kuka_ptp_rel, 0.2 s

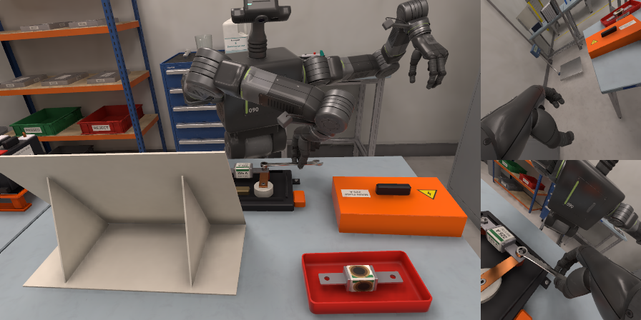R joints 121 4 -122 65 -23 102 61, 440 -26 62, -12 -9 -99, -98 17 10, 9, tips 15 38 123, 24 62 125, 7 62 126, -10 43 56, -22 42 50. L joints 129 100 -74 121 95 -96 22, 335 443 192, 0 0 -100, -100 0 0, 58, tips 15 -10 124, 24 -83 125, 7 -83 125, -10 -41 66, -21 -39 59. Torso joints 180. Base. Camera 1111 -360 467, -86 22 -46, 29 96 -8

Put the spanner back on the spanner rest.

R: PTP_REL {A1 -0.05, A2 0.02, A3 0.00, A4 -0.36, A5 -0.08, A6 0.30, A7 -0.17}
R: GRIP(0.0)
L: GRIP(58.9)
